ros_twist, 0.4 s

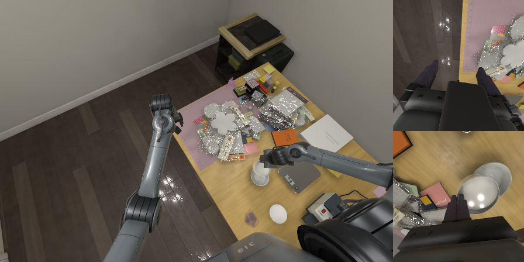R 227 -448 109, 11 -5 -99, -87 47 -12, 5. L 544 -33 307, 0 0 -100, 0 -100 0, 94. Base. Camera 213 -23 994, 35 -16 -92, -40 -91 0

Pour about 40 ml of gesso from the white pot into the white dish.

right_twist: {linear: {x: -0.020, y: -0.004, z: 0.016}, angular: {x: -0.16, y: -0.32, z: 0.00}}
right_gripper: {position: 0.000}
left_twist: {linear: {x: 0.000, y: 0.000, z: 0.000}, angular: {x: 0.00, y: 0.00, z: 0.00}}
left_gripper: {position: 0.094}
cmd_vel: {linear: {x: 0.000, y: 0.000}, angular: {z: 0.000}}
